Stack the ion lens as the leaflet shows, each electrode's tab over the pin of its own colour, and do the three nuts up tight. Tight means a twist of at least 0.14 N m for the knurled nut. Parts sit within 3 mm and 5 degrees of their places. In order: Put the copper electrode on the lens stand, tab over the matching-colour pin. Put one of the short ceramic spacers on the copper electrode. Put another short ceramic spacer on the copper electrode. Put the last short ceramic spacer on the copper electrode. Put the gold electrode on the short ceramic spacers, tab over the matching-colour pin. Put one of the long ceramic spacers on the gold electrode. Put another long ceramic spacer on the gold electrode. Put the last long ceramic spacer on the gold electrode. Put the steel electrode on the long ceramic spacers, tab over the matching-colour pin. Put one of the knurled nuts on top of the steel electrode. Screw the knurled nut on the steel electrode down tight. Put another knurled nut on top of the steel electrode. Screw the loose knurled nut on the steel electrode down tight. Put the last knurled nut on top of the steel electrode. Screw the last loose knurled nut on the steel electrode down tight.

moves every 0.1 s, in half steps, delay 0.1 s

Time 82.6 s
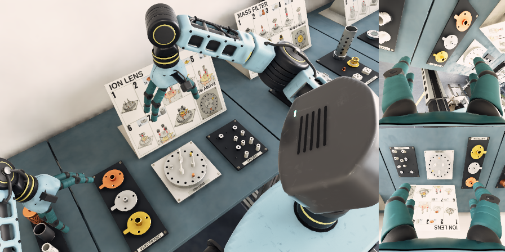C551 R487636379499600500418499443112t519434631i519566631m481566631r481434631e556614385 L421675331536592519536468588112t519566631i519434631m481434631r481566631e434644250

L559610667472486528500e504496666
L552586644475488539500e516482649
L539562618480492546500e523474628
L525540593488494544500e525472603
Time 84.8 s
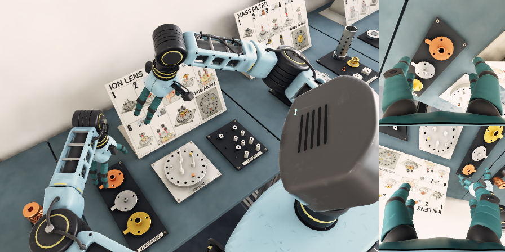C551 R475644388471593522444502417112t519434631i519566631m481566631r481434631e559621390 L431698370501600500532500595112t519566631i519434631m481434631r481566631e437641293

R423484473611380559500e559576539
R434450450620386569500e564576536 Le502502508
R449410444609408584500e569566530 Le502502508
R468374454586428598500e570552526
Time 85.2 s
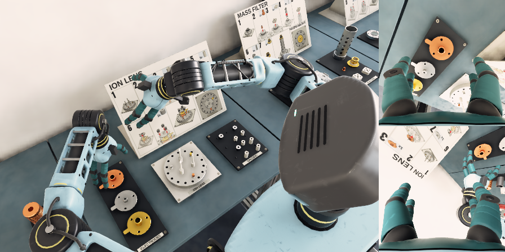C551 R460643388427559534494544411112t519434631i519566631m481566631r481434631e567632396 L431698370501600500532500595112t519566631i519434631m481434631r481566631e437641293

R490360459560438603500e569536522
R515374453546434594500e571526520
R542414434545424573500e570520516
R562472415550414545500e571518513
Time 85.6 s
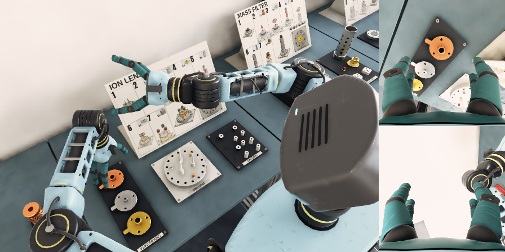C551 R455621381401500514490574434112t519434631i519566631m481566631r481434631e578638399 L431698370501600500532500595112t519566631i519434631m481434631r481566631e437641293

R578540407557410513500e570520510
R593610416561412481500e567520506
R603670442564422451500e569520504
R617712480567436428500e564514501
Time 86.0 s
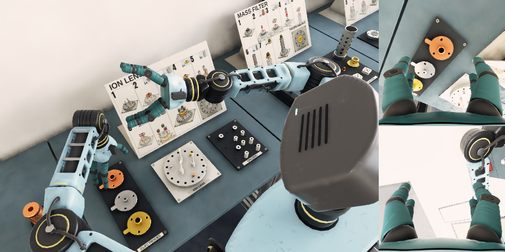C551 R465621367407487465504590456112t519434631i519566631m481566631r481434631e590639402 L431698370501600500532500595112t519566631i519434631m481434631r481566631e437641293

R629738522566454410500e557512498
R644742566567472397500e555506497
R657728604566492389500e550502496
R668698630564508390500e546498495
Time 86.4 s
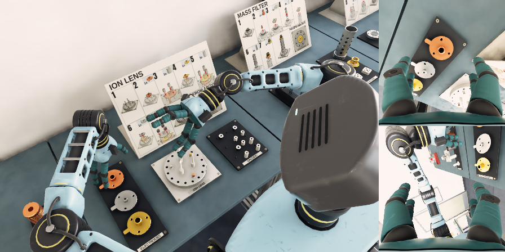C551 R485658366428540444551586497112t519434631i519566631m481566631r481434631e601642401 L431698370501600500532500595112t519566631i519434631m481434631r481566631e437641293

R671664642561520395500e540498494
R666626641557528404500e532500494
R657592630551532415500e528496495
R642562616546532427500e519500495
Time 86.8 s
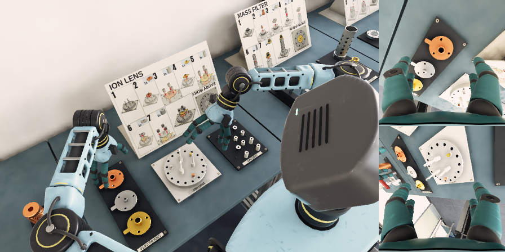C551 R512688387463588469589543514112t519434631i519566631m481566631r481434631e610642400 L431698370501600500532500595112t519566631i519434631m481434631r481566631e437641293

R620540594539530441500
R594522572530524456500
R565512548521516468500
R537504526514510482500
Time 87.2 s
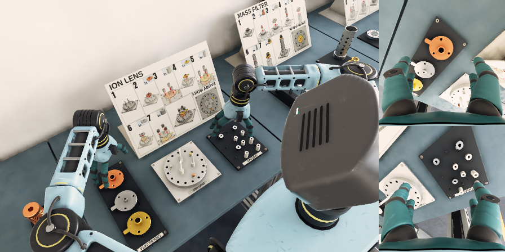C551 R533697405493600494600507503112t519434631i519566631m481566631r481434631e614642399 L431698370501600500532500595112t519566631i519434631m481434631r481566631e437641293

hold
hold
hold
hold
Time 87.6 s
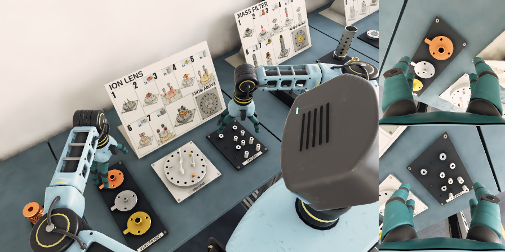C551 R538698408500600500600500499112t519434631i519566631m481566631r481434631e615641399 L431698370501600500532500595112t519566631i519434631m481434631r481566631e437641293

hold
hold
R501498498
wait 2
R516508506493466498500t500508500i500492500m500492500r500508500 L501516498t500492500i500508500m500508500r500492500
R531518517484434496500t500512500i500488500m500488500r500512500 L501536498t500488500i500512500m500512500r500488500
R540526527478404493500t500512500i500488500m500488500r500512500 L501554498t500488500i500512500m500512500r500488500
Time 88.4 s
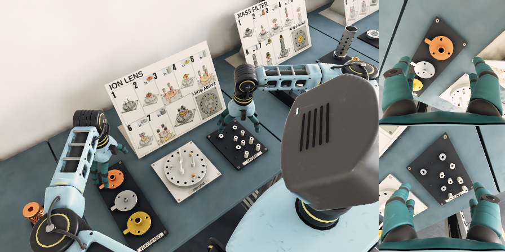C551 R538698409501600499600499503112t519435631i519565631m481565631r481435631e615641399 L431699370501600500532500595112t519565631i519435631m481435631r481565631e437641293

R541526531477390491500t500511500i500489500m500489500r500511500 L502562500t500489500i500511500m500511500r500489500
R536526530478382487500t500511500i500489500m500489500r500511500 L502560500t500489500i500511500m500511500r500489500
R530526530480380484500t500511500i500489500m500489500r500511500 L501550498t500489500i500511500m500511500r500489500
R525530527483380480500t500511500i500489500m500489500r500511500 L501532496t500489500i500511500m500511500r500489500
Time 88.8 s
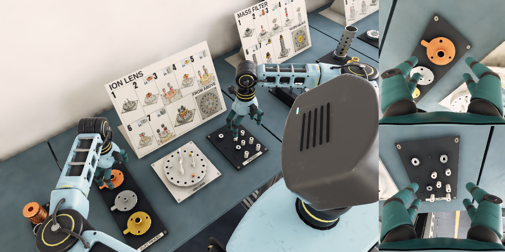C551 R544702412508599490587498550087t519449631i519552631m481552631r481448631e615642399 L431707370501600500532500595087t519551631i519448631m481448631r481552631e438645294

R521532526486382477500t500511500i500489500m500489500r500511500 Lt500489500i500511500m500511500r500489500
R515536521490390478500t500511500i500489500m500489500r500511500 Lt500489500i500511500m500511500r500489500
R509538518495404479500t500512500i500489500m500489500r500511500 Lt500488500i500511500m500511500r500489500
R505528511499436486500t500512500i500489500m500489500r500512500 Lt500488500i500512500m500512500r500488500
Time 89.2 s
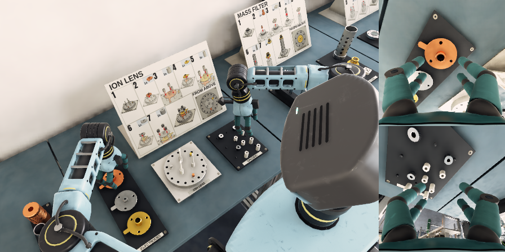C551 R548707417526596492536499593061t519462631i519540632m481540632r481460632e607644400 L431712370501600500532500595061t519538631i519460631m481460631r481540631e439646294

R503516505500466492500t500512500i500488500m500488500r500512500 Lt500495500i500511500m500511500r500489500
R502504500t500506500i500488500m500488500r500512500 Lt500495500i500506500m500506500r500494500
Rt500505499i500494499m500494499r500506499 Li500502499m500502499r500498499
Rt500501499i500497499m500497499 Lt500493498i500506498m500506498r500494498
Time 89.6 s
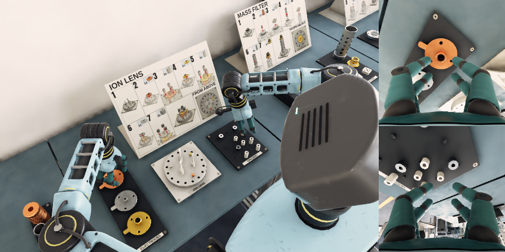C551 R549712419535594501501499600032t519477631i519526632m481526632r481475632e604645401 L431712370501600500532500595037t519526631i519473632m481473632r481527632e439646293

Rt500506499i500494498m500494498r500506498 Lt500499500i500502500m500502500r500498500
Rt500499500i500499500m500499500r500501500 Li500502500m500502500r500498500
Rt500505499i500491498m500491498r500509498
Rt500499501i500501501m500501501r500499501 L501498498
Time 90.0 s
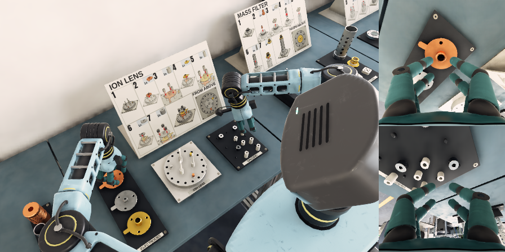C551 R549712419535594501501499600023t519481631i519520630m481520630r481480630e604645401 L431712370501600500532500595030t519523631i519476631m481476631r481524631e439646294

Rt500505499i500494499m500494499r500506499
Rt500498501i500502501m500502501r500497501
hold
Ri500503501m500503501r500497501 L501498498
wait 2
R501516496 L503510495500498500500
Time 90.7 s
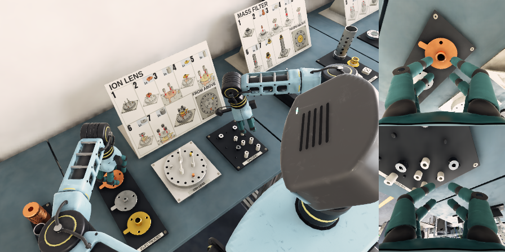C551 R549712419535594501501499600023t519480631i519519631m481519631r481480631e604645401 L431712370501600500532500595031t519524631i519476631m481476631r481524631e439646293

R501532496 L502522493
R501540494 L502528493
R501534494 L501526496
R499522496 L501516496
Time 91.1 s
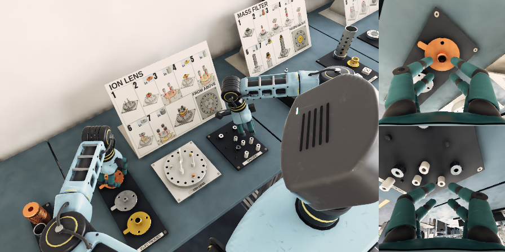C551 R549717418535594501501499600023t519480631i519520631m481520631r481480631e603646400 L431715369501600500531500595031t519524631i519476631m481476631r481524631e439647293

hold
hold
hold
hold
Rt500505500i500495500m500495500r500505500 L502500500t500494500i500506500m500506500r500494500
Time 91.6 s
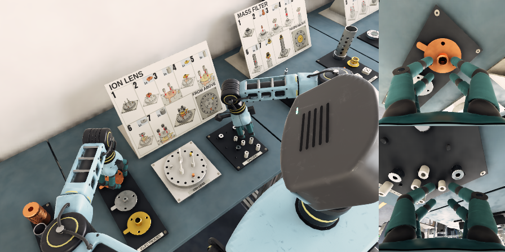C551 R549719418535594501501499600023t519480631i519520631m481520631r481480631e603648400 L431717369501600500531500595031t519524631i519476631m481476631r481524631e439648293

R502498500 Li500510500m500510500r500490500
Rt500506500i500495500m500495500r500505500 L502500500t500494499i500505500m500505500r500495500
Rt500506500i500495500m500495500r500505500 L502500500t500495500i500505500m500505500r500495500
Ri500495500m500495500r500505500 Lt500497499i500503499m500502499r500498499
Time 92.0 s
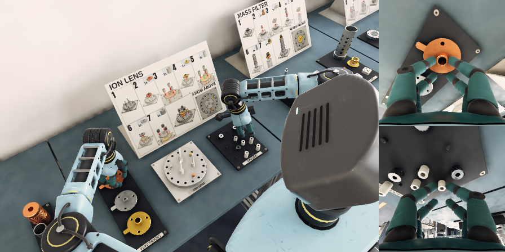C551 R549719418535594501501499600015t519485631i519516631m481515631r481484631e603647400 L432717369501600500531500595020t519519631i519482631m481483631r481517631e439648293

Rt500504498i500493498m500493498r500507498 Lt500494498i500510497m500508497r500492497
Rt500507496i500487494m500489495r500511495 Lt500490496i500516494m500513495r500487495
Rt500509495i500484492m500487493r500513493 Lt500490496i500517493m500513494r500487494
Rt500509496i500485493 Lt500489496i500517493m500511496r500489496
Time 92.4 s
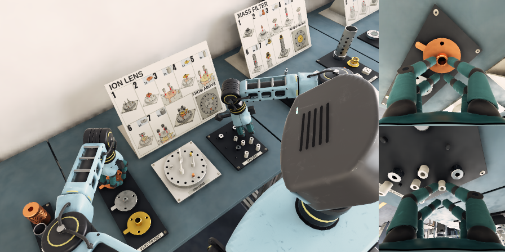C551 R549719418535594501501499600008t519488630i519512631m481507629r481493629e603647400 L432717369501600500531500595017t519516631i519483631m481491628r481509628e439648293

Rt500510496r500508496 Lm500506498r500494498
L503488497t500494498i500509497m500498501r500502501
L506468499t500495499i500507498m500497502r500503502
L526446504500494500500
